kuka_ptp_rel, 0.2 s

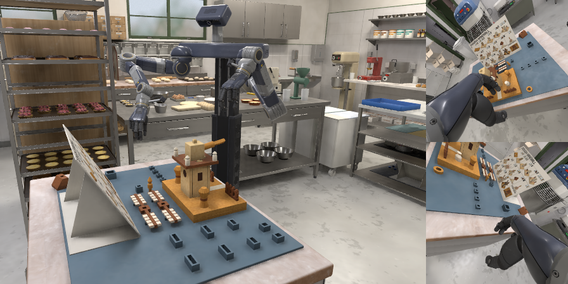R joints 51 94 -115 105 53 -38 56, 502 -166 1021, 0 0 -100, 94 34 0, 61, tips 15 8 124, 23 84 125, 6 84 125, -10 40 66, -21 39 60. L joints 50 62 -34 99 57 -106 -3, 502 303 1210, 0 0 -100, -94 34 0, 48, tips 15 -15 124, 24 -78 125, 6 -78 125, -10 -40 66, -21 -39 60. Torso joints 707. Base. Camera 1701 858 1448, -85 -45 -28, -47 88 1

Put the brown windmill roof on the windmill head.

R: PTP_REL {A1 -0.09, A2 -0.01, A3 0.03, A4 0.00, A5 -0.03, A6 -0.10, A7 0.08}
L: PTP_REL {A1 0.06, A2 -0.03, A3 0.03, A4 -0.06, A5 0.03, A6 0.03, A7 -0.10}
L: GRIP(47.4)
SET_base({forward 3.0, left -45.3, turn_left 7.34})
